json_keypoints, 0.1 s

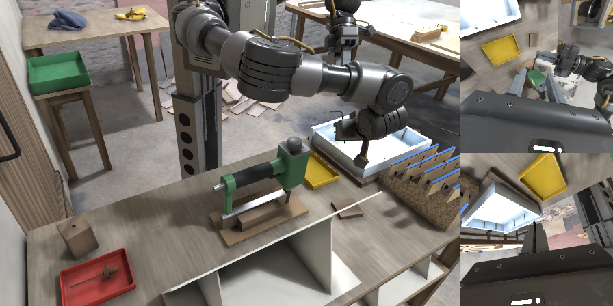R 519 -199 194, -36 61 -71, -85 -52 -2, 3. L 460 -112 322, 30 -50 -81, 41 -70 58, 40. Base. Camera 596 -971 687, -39 68 -61, 87 50 1
{"right": {"points": [561.3, -272.0, 279.3, 528.5, -193.3, 194.0, 508.8, -205.5, 193.5]}, "left": {"points": [423.8, -51.6, 419.5, 471.8, -133.1, 339.7, 447.2, -90.6, 304.4]}, "base": [0.0, 0.0, 0.000]}

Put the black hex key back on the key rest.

{"right": {"points": [585.1, -284.7, 261.6, 563.6, -229.7, 156.6, 547.1, -241.1, 156.0]}, "left": {"points": [423.4, -49.4, 422.8, 471.0, -130.9, 342.8, 446.3, -88.4, 307.6]}, "base": [0.0, 0.0, 0.001]}
